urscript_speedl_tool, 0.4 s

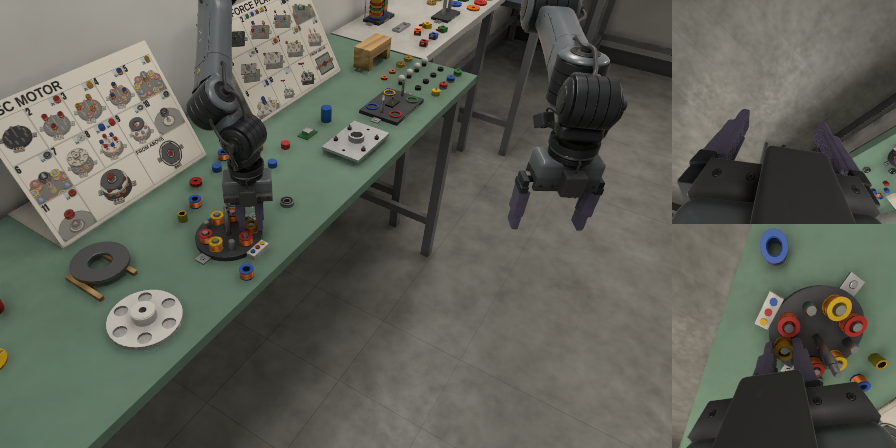R -156 750 870, 0 100 0, -99 0 -12, 25. L 354 561 674, 0 100 0, -100 0 0, 94. Base. Camera 788, 2 65 76, 100 -3 0

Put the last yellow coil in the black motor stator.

speedl(in_tool([0.000, 0.000, 0.012, 0.00, 0.00, 0.00]), a=5) # right
rq_move(146) # right
speedl(in_tool([0.000, 0.000, 0.000, 0.00, 0.00, 0.00]), a=5) # left
rq_move(0) # left
set_base([0.000, 0.000, 0.000])
